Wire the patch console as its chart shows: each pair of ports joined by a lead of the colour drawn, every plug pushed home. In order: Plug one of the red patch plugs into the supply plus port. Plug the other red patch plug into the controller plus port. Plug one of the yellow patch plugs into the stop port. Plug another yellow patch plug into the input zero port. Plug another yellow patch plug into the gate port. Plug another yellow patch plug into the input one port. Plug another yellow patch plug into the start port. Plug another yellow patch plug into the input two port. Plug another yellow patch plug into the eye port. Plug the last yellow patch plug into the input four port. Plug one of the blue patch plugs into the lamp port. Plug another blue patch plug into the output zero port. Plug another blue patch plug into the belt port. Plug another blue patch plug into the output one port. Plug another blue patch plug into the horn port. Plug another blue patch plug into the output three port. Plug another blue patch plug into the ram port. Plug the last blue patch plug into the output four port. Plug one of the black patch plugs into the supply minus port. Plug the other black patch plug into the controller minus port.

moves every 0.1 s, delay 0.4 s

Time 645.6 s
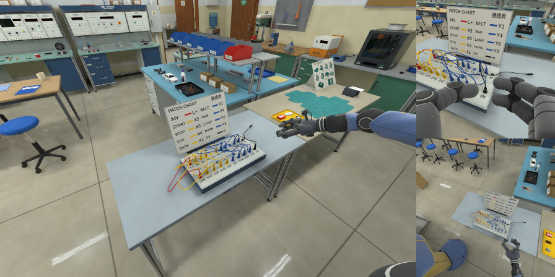C539 R592629430431551551561503579022t500477658i515521660m485521660e688559284 E487538

hold
B501499500
B503495500
B507490500
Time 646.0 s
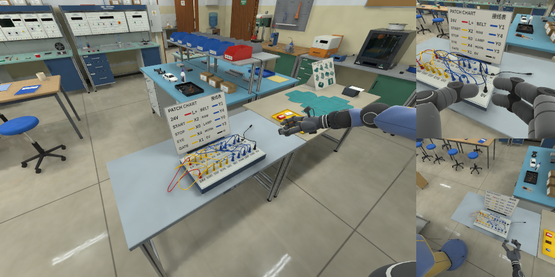C539 R592627429431552550560503580022t500477658i515521660m485521660e688556282 E487538

B511485501
B514479501
B517474500
B520471500
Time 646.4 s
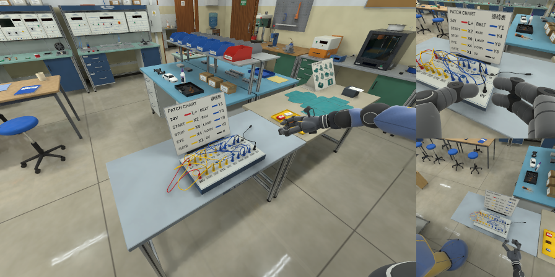C538 R593626429431552550560503580022t500477658i515521660m485521660e688557282 E487538

B523467501
B524464501
B526462501
B527460501
